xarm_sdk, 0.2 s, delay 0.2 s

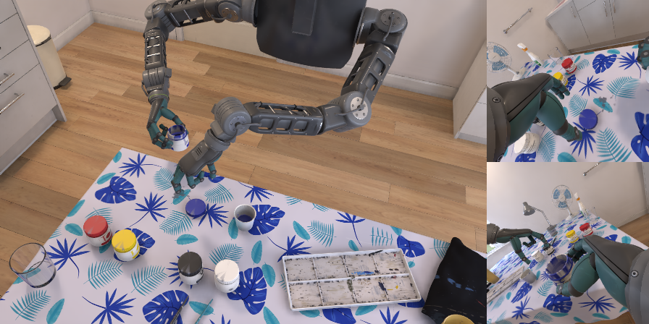R 499 -265 108, 29 86 -42, 95 -31 0, 52, tips 15 12 124, 25 79 125, 6 80 125, -10 43 56. L 645 -131 126, 0 2 -100, -76 65 1, 80, tips 15 1 124, 24 -94 126, 6 -94 125, -10 -40 66. Base. Camera 1212 184 919, -64 -21 -74, -34 94 2
right.set_servo_cartesian([498.7, -265.0, 107.8, 179.4, -65.0, 72.3])
right.set_gripper_position(461)
right.move_thumb(15.5, 12.3, 124.5)
right.move_index(25.1, 78.5, 125.4)
right.move_middle(6.3, 80.1, 125.2)
right.move_ring(-10.4, 42.9, 56.0)
left.set_servo_cartesian([644.9, -131.0, 126.2, 179.5, 0.9, -130.6])
left.set_gripper_position(708)
left.move_thumb(15.0, 0.6, 124.4)
left.move_index(23.9, -94.4, 125.6)
left.move_middle(6.1, -94.3, 125.3)
left.move_ring(-9.7, -39.9, 65.9)
base.move(0.0, 0.0, 0.0)

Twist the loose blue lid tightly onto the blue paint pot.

right.set_servo_cartesian([498.4, -264.8, 107.6, 179.4, -65.0, 72.2])
right.set_gripper_position(331)
right.move_thumb(19.7, 61.6, 107.4)
right.move_index(21.8, 52.0, 118.5)
right.move_middle(5.5, 53.6, 116.9)
right.move_ring(-10.4, 43.0, 56.0)
left.set_servo_cartesian([647.5, -141.6, 88.5, 179.9, 0.7, -130.6])
left.set_gripper_position(711)
left.move_thumb(15.1, 0.9, 124.4)
left.move_index(23.8, -93.5, 125.5)
left.move_middle(6.9, -94.6, 125.3)
left.move_ring(-9.7, -39.9, 65.8)
base.move(0.0, 0.1, 0.0)
